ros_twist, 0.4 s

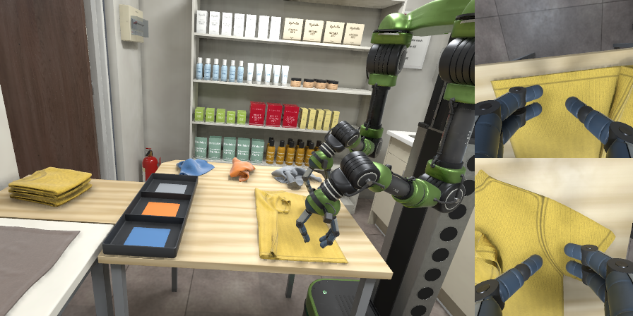R 344 -12 75, 0 0 -100, -100 -4 0, 26, tips 0 -22 145, 12 20 147, -12 21 147. L 434 301 65, 1 0 -100, 98 -22 1, 26, tips 0 22 145, 12 -21 147, -12 -21 147. Base. Camera 706 965 534, -5 -94 -34, -100 2 8

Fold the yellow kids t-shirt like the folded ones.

right_twist: {linear: {x: -0.089, y: 0.003, z: -0.034}, angular: {x: -0.01, y: -0.01, z: 0.24}}
right_gripper: {position: 0.025}
right_thumb: {thumb_x: 0.000, thumb_y: 0.000, thumb_z: 0.000}
right_index: {index_x: 0.000, index_y: 0.000, index_z: 0.000}
right_middle: {middle_x: 0.000, middle_y: 0.000, middle_z: 0.000}
left_twist: {linear: {x: -0.110, y: 0.001, z: -0.017}, angular: {x: 0.01, y: -0.01, z: 0.04}}
left_gripper: {position: 0.026}
left_thumb: {thumb_x: 0.000, thumb_y: 0.000, thumb_z: 0.000}
left_index: {index_x: 0.000, index_y: 0.000, index_z: 0.000}
left_middle: {middle_x: 0.000, middle_y: 0.000, middle_z: 0.000}
cmd_vel: {linear: {x: 0.000, y: 0.000}, angular: {z: 0.000}}
